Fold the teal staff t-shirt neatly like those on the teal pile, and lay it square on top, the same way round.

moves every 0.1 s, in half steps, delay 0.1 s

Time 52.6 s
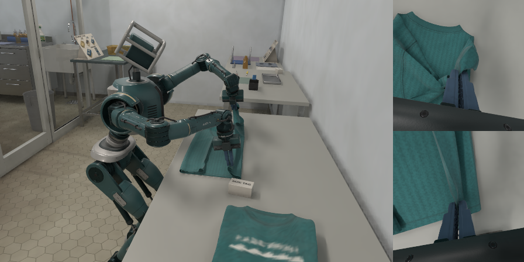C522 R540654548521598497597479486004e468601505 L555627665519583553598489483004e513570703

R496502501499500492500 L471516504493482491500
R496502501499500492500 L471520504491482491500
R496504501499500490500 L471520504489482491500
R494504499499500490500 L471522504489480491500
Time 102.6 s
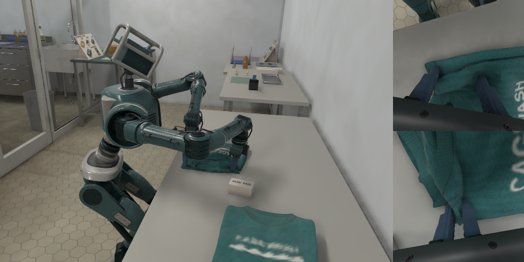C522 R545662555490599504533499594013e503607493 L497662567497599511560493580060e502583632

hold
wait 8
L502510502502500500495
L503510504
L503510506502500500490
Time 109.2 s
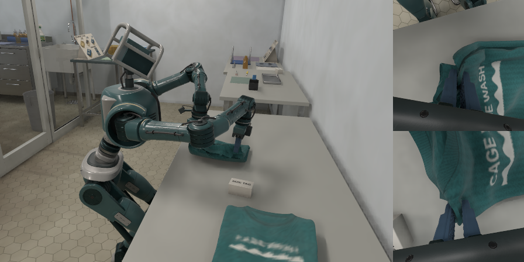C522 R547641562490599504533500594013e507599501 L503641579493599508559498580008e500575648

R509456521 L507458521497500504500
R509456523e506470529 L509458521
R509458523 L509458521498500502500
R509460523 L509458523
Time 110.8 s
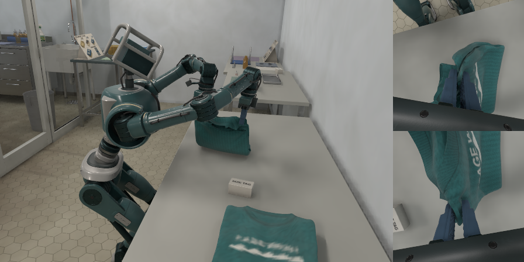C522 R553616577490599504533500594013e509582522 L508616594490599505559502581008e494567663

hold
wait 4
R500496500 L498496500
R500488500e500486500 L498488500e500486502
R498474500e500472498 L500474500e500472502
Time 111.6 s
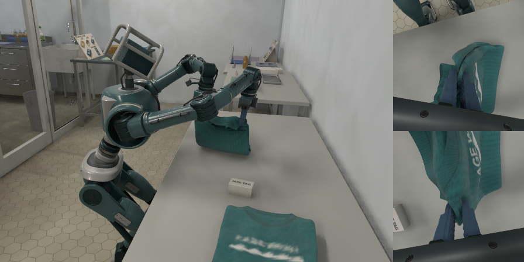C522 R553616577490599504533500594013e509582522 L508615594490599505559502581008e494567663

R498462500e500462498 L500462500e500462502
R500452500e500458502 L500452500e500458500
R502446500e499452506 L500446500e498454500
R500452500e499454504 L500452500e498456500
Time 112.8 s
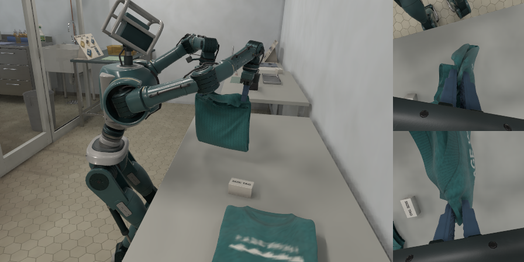C522 R553589577490599504533500594013e509556523 L508588594490599505559502581008e493541663

R500460500e500460500 L500462500e500460500
R500462500e500462500 L500462500e502462500
R500468500e502464498 L500468500e502462502
R500480500e503472496 L500480500e502472502
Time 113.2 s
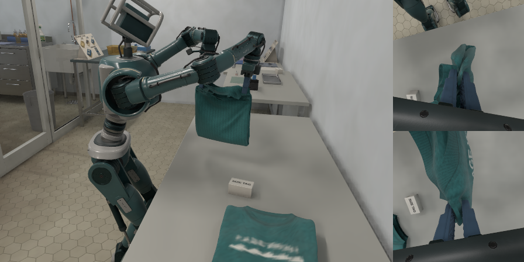C522 R553580577490599504533500594013e509546522 L508579594490599505559502581008e494531663

R500492500 L500492500
hold
hold
hold
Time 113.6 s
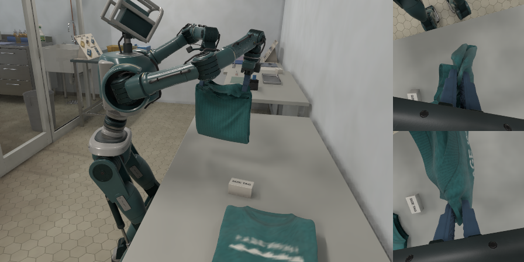C522 R553579577490599504533500594013e509544522 L508578594490599505559502581008e494529663

hold
hold
hold
hold
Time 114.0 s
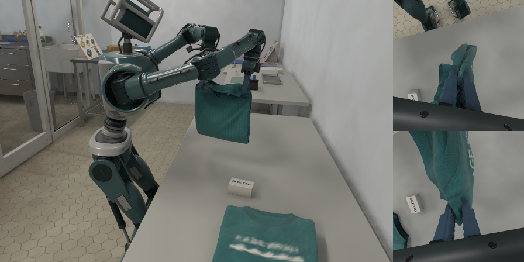C522 R553579577490599504533500594013e509544522 L508578594490599505559502581008e494529663

hold
hold
R501498496500506500500 L505500505498506500500
R501498490500512498500 L513502510498512500500
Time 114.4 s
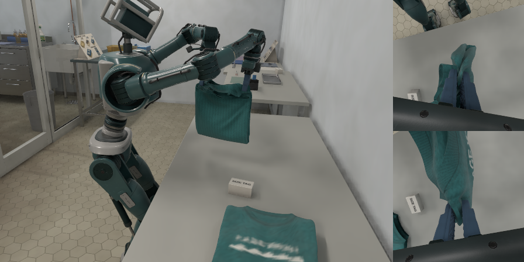C522 R553579577490599504535500594013e509544522 L509578594491599504561502580008e494530664

R502498488500516498500 L516502514498516502500
R502498486500518500500 L516500514500518502500
R504498488500518500500 L518498514500518500500
R504498486500520500500 L520500515500520498500
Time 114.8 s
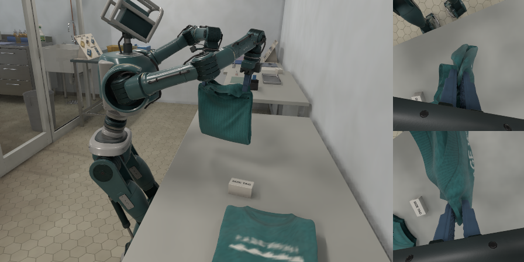C522 R553578574491599505546500589013e508544519 L512578597490599505570503571007e495532665

R504500486500522500500 L522500517500522498500
R504500486500522500500 L524500517502522500500
R504500486500522500500 L526500518502522500500
R502500486502524498500 L528500518502524498500
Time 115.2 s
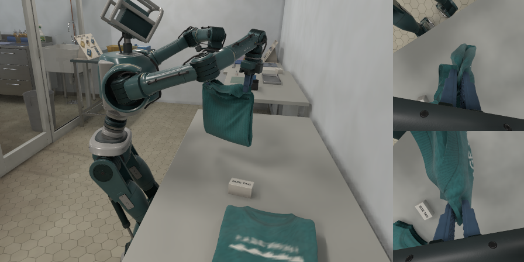C522 R554578571492599506560500580013e508545516 L518579601492599507581502559007e496534666

R500500486502526498500 L528500518500526498500
R500498488502528498500 L530500518500526498500e502504502
R499498490502528500500 L534500519502528498500e502502500
R500500488502528500500 L536498519502528498500e504504499
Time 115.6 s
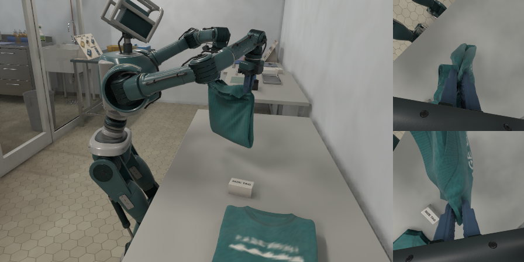C522 R554578568495599509575498567013e507545511 L524579605495599509591501542007e496535667

R498500488502530498500 L534500517502530498500e504508499
R497500492500530498500 L536500517502530498500e502506498
R495498493500530498500 L538500517502530498500e499496496
R495498493502530498500 L538500515503530496500e497488496
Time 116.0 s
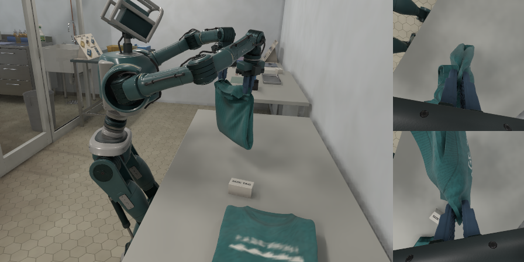C522 R554578566498599511587496549013e505545507 L532579608498599511598500521007e497536667

R495498493503532496500 L541498513503532496500e499492494
R495498495503532496500 L543498514503532496500e503502494
R494500499503532496500 L543500514501532496500e505508495
R492500501503532496500e490490487 L545500512501532496500e505508493
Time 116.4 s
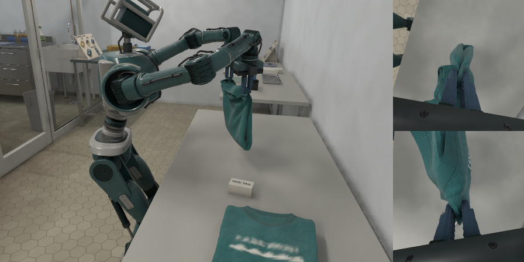C522 R552578565504599512596493527012e503544503 L541579611503599512600497497007e497536665

R492500503501532496500 L543500510503532494500
R492498503500532498500 L543500508503532494500
R491500505503534496500 L543500508501532494500
R491500507503534496500 L543500508501532496500
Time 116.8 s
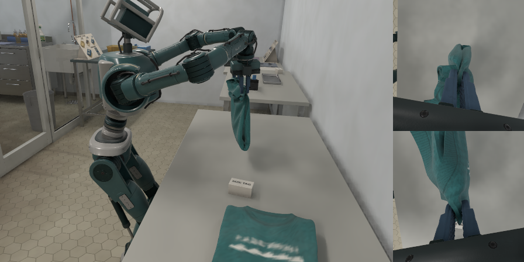C522 R551578566509599512599490503012e502542501 L551579613509599512596494474007e499538663

R491500509501532494500 L544500506501532494500
R491500509501532494500 L544500504501532492500
R491500511501532494500 L544500502501532492500
R490498513501532492500e495482505 L542500501499532492500
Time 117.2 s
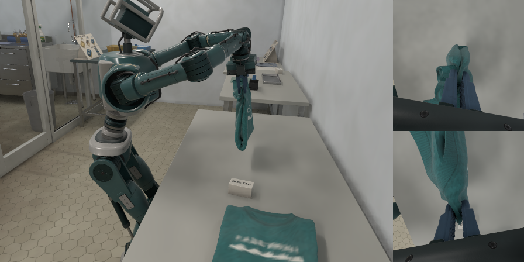C522 R549579568516598509597486479012e501541501 L560579614516598509587491452007e500540661

R492500517499530492500e495480509 L540500499499530492500
R491500519499530492500 L538500501499530490500
R493500519499530492500 L538500499499530490500
R495500520497530490500 L538500499497530490500
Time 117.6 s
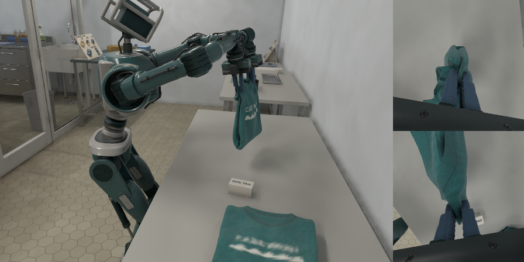C522 R547579571523597505590481461012e500538503 L568579614523597505575486435007e501542660

R495500522497528490500 L535500496497528490500
R495500524497528492500 L533500496495528489500
R495500524497528492500 L531502496495526491500
R497500524495526491500 L531502496495526491500
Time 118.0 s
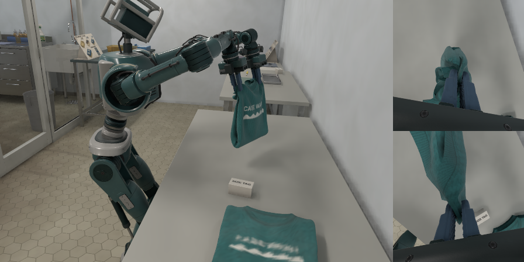C522 R546579576530595497578474443012e501534508 L575579613530595497559479422006e502544660

R497500524495526491500 L529500494495526491500
R497500522495524491500 L527500495495524491500
R499502524495524491500e500482542 L525500495495522491500
R499500524495522491500 L523500495495522491500
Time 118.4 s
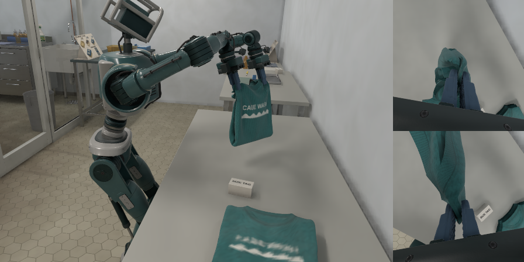C522 R546579582535593486563466430012e502531518 L582579612534593487540473413006e503547660

R499500522495522493500 L523500495495522491500
R499502520495520493500 L521502493493520493500
R501500520495518493500 L519500492493518493500
R501498520495516493500 L515500494495516493500
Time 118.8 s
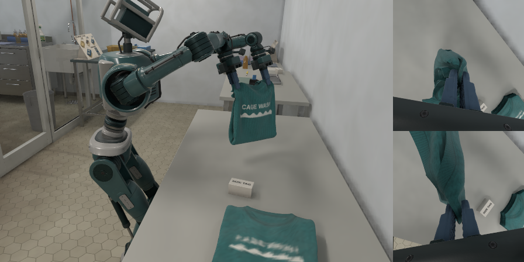C522 R546579586537590477550460423012e502529528 L587580611536590477525467409006e504550659

R502500518495516495500 L513500494495516495500
R502500516497514496500 L513500496497514496500
hold
R500500502 L502498498498502498500
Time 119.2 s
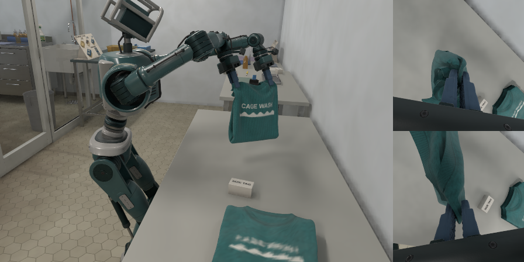C522 R546579590537588471542457420011e502529534 L589580610536589471515464408006e504551658

hold
R500500500500502500500 L500500500500500500500
hold
hold
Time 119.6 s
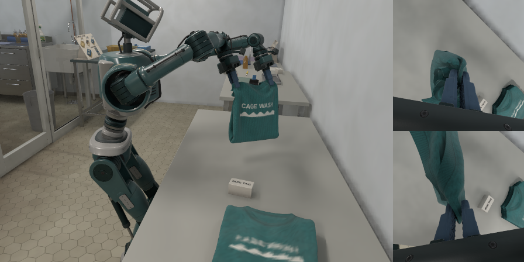C522 R546579590536589471541457420011e502529534 L589580610537588471515464408006e504551658

hold
hold
hold
L498498500
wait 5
B500499499
B502496495
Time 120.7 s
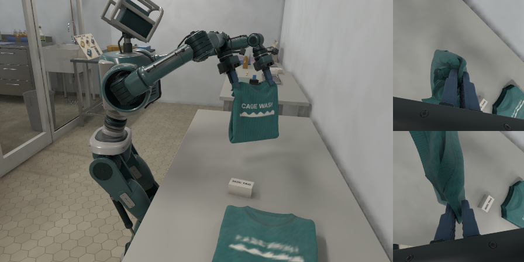C522 R546579589536589471541457420011e502529534 L589580609537588471515464408006e504551658

B504490489
R500500498 B506482483
B508476477
B510471471
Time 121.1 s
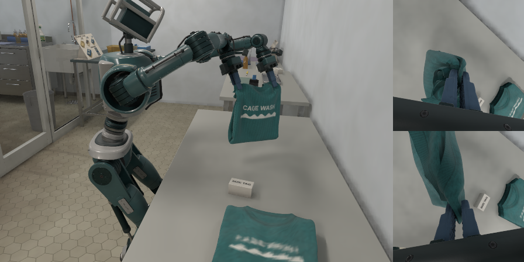C522 R548579577535588469537457418011e502529524 L592579595535588469511463408006e510551648

B511468468
B511465466
B511465465
B511466466
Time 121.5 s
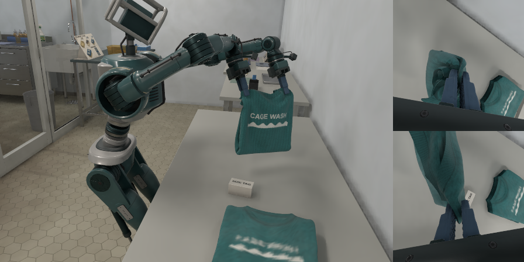C522 R552579549532589466529457415011e501529501 L597580563532589466501464407006e521551624

L500498502500500500490 B511469468
B510472472
B508478477
B506483483
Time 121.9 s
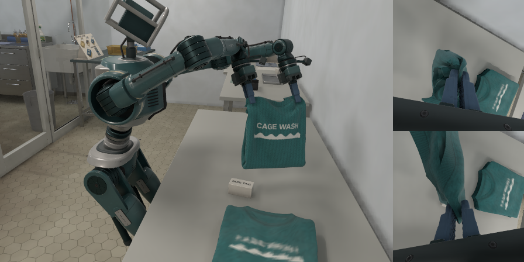C522 R553579526529589464522457412011e498529483 L599580535529589464494464407006e528551603

B503490489
hold
B500499499
hold
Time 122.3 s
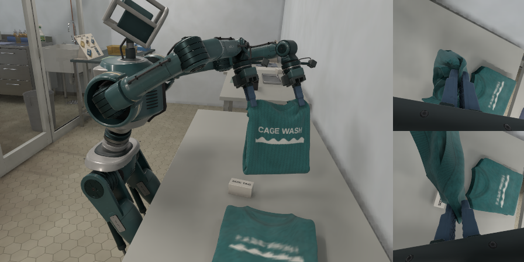C522 R553579521528589463520457412011e497529479 L599579530528589463492464407006e530551598

B501498498
B502496497
B502495496
B502495495
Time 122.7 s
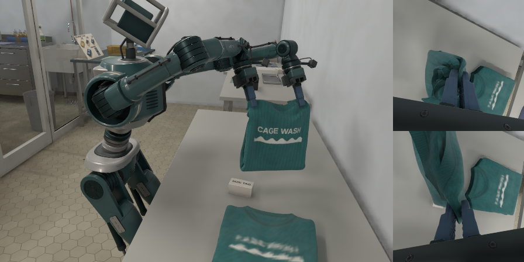C522 R553579519528589463519457412011e496529477 L599579527528589463491464407006e530551596

B502494494
B502494493
B502493493
B503492492
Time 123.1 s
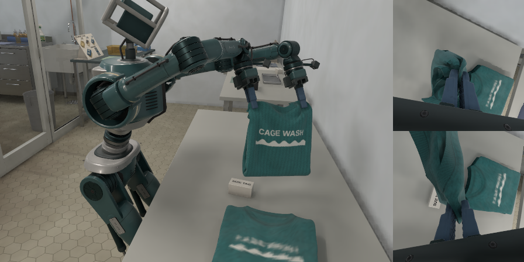C522 R552579514527589462517457411011e495529473 L599579521527589462489464407006e531551591

B503492492
B503492491
B503491491
B504490491
